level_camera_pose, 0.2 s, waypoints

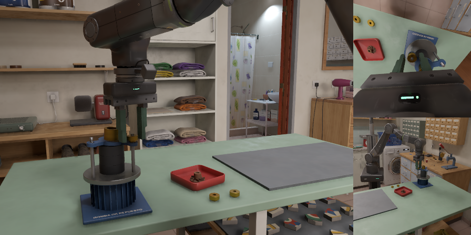R -103 144 661, 0 100 1, -78 0 -63, 39. Camera 318, 0 16 99, 100 1 0
R474536415500600501422500437039

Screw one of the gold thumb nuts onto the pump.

R474536415499600502462501408039
